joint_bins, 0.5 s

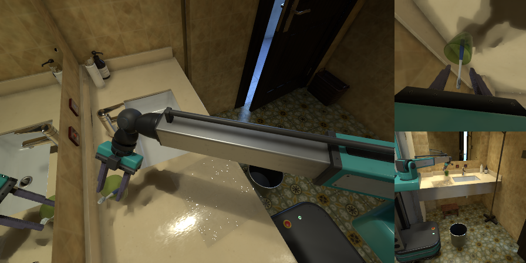R joints -52 87 373 38 -74 84, 513 845 912, -33 54 -78, -66 -72 -22, 60. Torso joints 655. Camera 215 653 1523, 55 -23 -80, -38 -93 0

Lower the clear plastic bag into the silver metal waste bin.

130 132 125 128 124 128 159 128
